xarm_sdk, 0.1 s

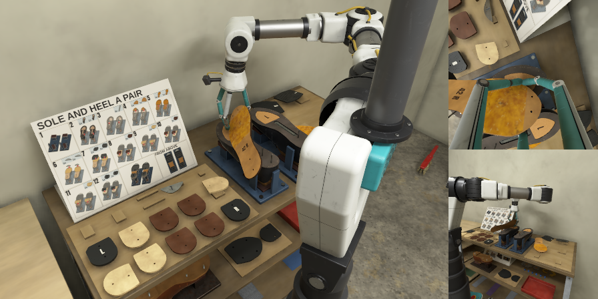R 451 -321 137, 7 6 -100, 28 -96 -4, 1, tips 0 -7 195, 3 1 195, -9 5 196. Base. Camera -67 510 823, 42 -66 -62, -84 -54 0
arm.set_servo_cartesian([451.5, -321.2, 137.0, -178.0, -4.6, 15.9])
arm.set_gripper_position(5)
arm.move_thumb(0.0, -7.2, 195.1)
arm.move_index(2.9, 1.0, 194.6)
arm.move_middle(-9.2, 5.1, 196.1)
base.move(0.0, 0.0, 0.0)

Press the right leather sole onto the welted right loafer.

arm.set_servo_cartesian([451.6, -321.0, 136.5, -178.0, -4.6, 15.9])
arm.set_gripper_position(0)
arm.move_thumb(0.0, 1.6, 193.0)
arm.move_index(-8.7, -4.7, 189.3)
arm.move_middle(6.2, -3.5, 190.2)
base.move(0.1, 0.0, 0.0)
